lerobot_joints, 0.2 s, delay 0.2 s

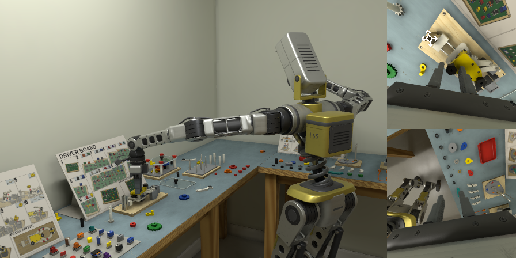R joints 99 75 -70 112 -76 115 18, 353 -352 321, 0 0 -100, 38 -92 0, 33. L joints 85 72 -107 43 -75 74 -153, 388 660 82, 0 1 -100, 85 -53 -1, 33. Torso joints 447. Base. Camera -1015 1187 629, 85 -49 -19, -50 -86 -2
{"right_j1.pos": 98.7, "right_j2.pos": 74.8, "right_j3.pos": -69.9, "right_j4.pos": 111.6, "right_j5.pos": -76.3, "right_j6.pos": 115.4, "right_j7.pos": 17.8, "right_grip.pos": 30, "left_j1.pos": 84.5, "left_j2.pos": 72.0, "left_j3.pos": -106.6, "left_j4.pos": 43.1, "left_j5.pos": -75.4, "left_j6.pos": 73.8, "left_j7.pos": -152.8, "left_grip.pos": 30, "t1.pos": 447.4, "forward.pos": 0.0, "left.pos": 0.0, "turn_left.pos": 0.0}

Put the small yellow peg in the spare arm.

{"right_j1.pos": 98.7, "right_j2.pos": 74.9, "right_j3.pos": -69.9, "right_j4.pos": 111.7, "right_j5.pos": -76.3, "right_j6.pos": 115.4, "right_j7.pos": 17.8, "right_grip.pos": 30, "left_j1.pos": 85.0, "left_j2.pos": 72.6, "left_j3.pos": -106.6, "left_j4.pos": 44.2, "left_j5.pos": -75.9, "left_j6.pos": 74.0, "left_j7.pos": -152.2, "left_grip.pos": 30, "t1.pos": 447.4, "forward.pos": 0.0, "left.pos": 0.0, "turn_left.pos": 0.0}
